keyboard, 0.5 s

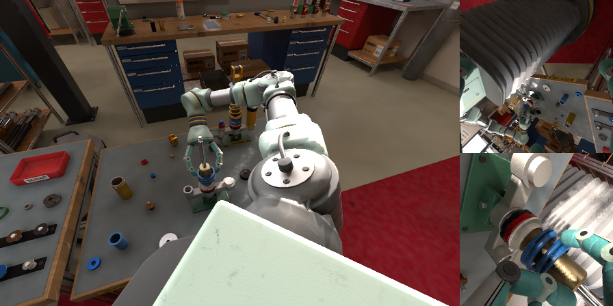R -81 501 391, 16 62 -76, 14 -78 -61, 54, tips 0 29 102, 35 18 146, -33 16 146. L -449 267 -274, 59 74 33, -64 68 -36, 142, tips 0 82 147, 71 -41 147, -71 -41 147. Base. Head -63 47. Camera 1373, 0 73 68, 100 0 0

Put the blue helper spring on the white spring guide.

R> f11 s2 x15
